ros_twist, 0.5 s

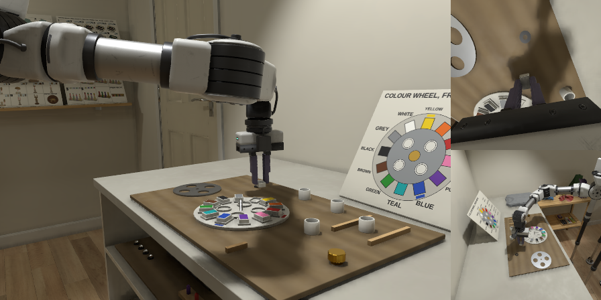R 783 114 55, 1 -1 -100, 96 -26 1, 18. Base. Camera 285 -664 273, 45 88 -15, 89 -46 -3

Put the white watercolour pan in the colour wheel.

twist: {linear: {x: -0.089, y: -0.100, z: -0.001}, angular: {x: 0.01, y: 0.00, z: -1.18}}
gripper: {position: 0.000}
cmd_vel: {linear: {x: 0.000, y: 0.000}, angular: {z: 0.000}}
